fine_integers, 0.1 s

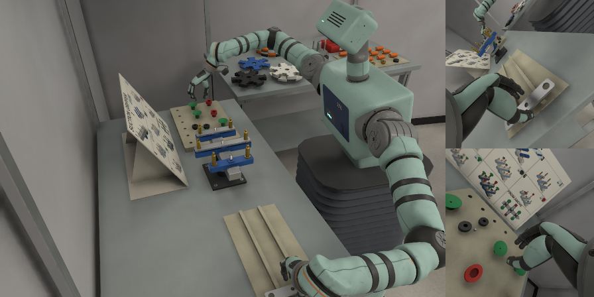R 536 -379 90, 0 0 -100, 99 12 0, 27, tips 13 20 104, 18 60 106, 3 59 105. L 428 481 15, 1 -3 -100, -12 99 -3, 36, tips 12 -15 104, 18 -63 105, 3 -63 105. Base. Camera 656 911 750, -13 -80 -58, -98 18 -3
53649,-37884,8974,20791,23540,-2,2747,1265,1960,10444,1764,5998,10574,331,5937,10493,42805,48138,1490,-1931,31267,-501,3567,1235,-1509,10448,1821,-6323,10529,293,-6348,10515,0,0,0

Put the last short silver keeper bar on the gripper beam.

53640,-37887,8980,20792,23541,-1,2729,1278,1938,10446,1761,6002,10572,334,5942,10490,42783,48004,1527,-1932,31266,-486,3633,1245,-1507,10450,1819,-6327,10526,295,-6353,10511,10,-19,3
